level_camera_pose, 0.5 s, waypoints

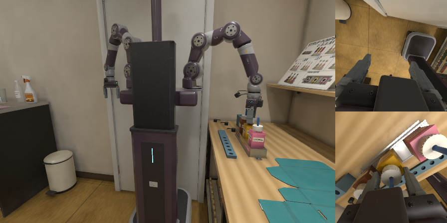R 460 246 826, 1 100 0, -62 0 -78, 58. L -439 162 1213, 0 100 0, 98 0 -19, 94. Base. Camera 394, 0 23 97, 100 1 0
R615562456501600500438500422058 L390541553500600500598500481094 B500500500

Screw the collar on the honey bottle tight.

R615562456500600500534500406058
